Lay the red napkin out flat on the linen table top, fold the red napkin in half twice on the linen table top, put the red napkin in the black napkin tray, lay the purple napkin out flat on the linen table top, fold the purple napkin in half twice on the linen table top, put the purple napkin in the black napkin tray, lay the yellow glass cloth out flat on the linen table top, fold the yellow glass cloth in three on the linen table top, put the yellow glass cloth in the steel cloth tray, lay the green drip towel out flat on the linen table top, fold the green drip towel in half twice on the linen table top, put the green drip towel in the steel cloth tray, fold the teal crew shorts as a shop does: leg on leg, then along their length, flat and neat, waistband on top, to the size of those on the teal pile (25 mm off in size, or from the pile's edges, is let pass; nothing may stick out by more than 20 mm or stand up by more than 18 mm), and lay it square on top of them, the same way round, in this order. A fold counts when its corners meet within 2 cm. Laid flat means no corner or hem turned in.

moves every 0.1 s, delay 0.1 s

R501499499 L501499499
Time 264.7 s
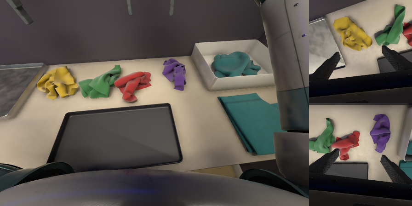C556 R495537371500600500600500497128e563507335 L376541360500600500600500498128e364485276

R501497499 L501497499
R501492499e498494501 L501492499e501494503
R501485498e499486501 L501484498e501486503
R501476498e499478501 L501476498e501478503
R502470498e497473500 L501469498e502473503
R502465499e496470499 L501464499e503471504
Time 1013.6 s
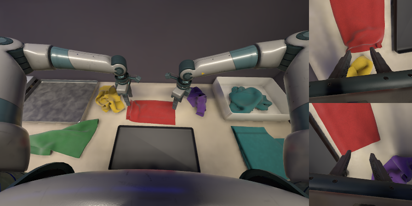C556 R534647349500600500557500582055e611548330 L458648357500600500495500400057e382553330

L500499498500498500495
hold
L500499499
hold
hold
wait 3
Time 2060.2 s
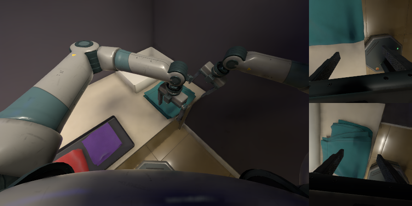C556 R563630367479595524566532432101e645562299 L519637331500600500569500428128e436563346

L500500499
hold
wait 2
L498506507500500500489
L496514515500500500462
L494526527
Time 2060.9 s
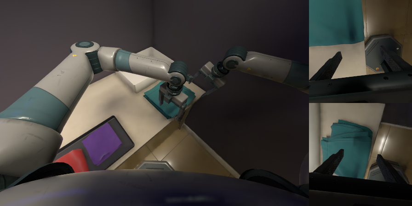C556 R563630367478595524566533432101e645562299 L519638332500600500569500428103e436564346

L494534534500500500474
L494539532e494519497
L495538525
L496532514
L498525507
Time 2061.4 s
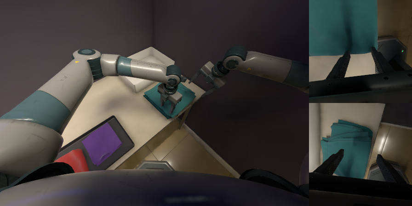C556 R563630367479595524566532432101e645562299 L517653344499600499569500428064e434572344

L499518502
L499514500
L499511500
L499509499
L499507499
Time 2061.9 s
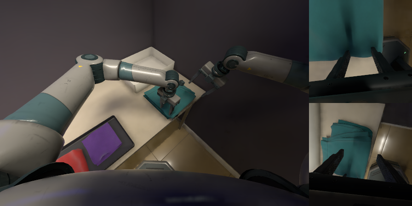C556 R563630367479595524566532432101e645562299 L517659345500600500569500428064e434575344

L499506499
L499506499
hold
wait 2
L499503498
L499501498
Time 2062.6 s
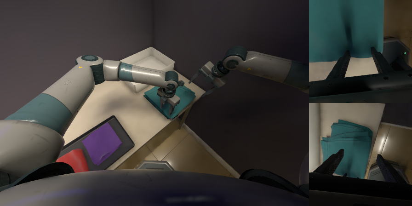C556 R563630367479595524566532432101e645562300 L517660346500600500569500428064e434576344

L498498499
L498494499
L497487500500502500500
L494481503500504500500
L488483508500505500500
